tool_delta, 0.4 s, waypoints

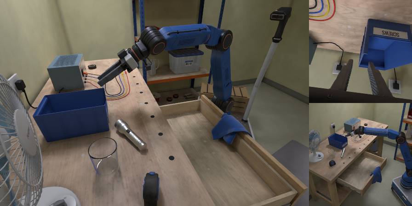R -229 286 646, -82 53 -23, 27 0 -96, 41. Camera 1324, -1 53 85, 100 1 0

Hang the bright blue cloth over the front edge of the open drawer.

R507504543500492500498
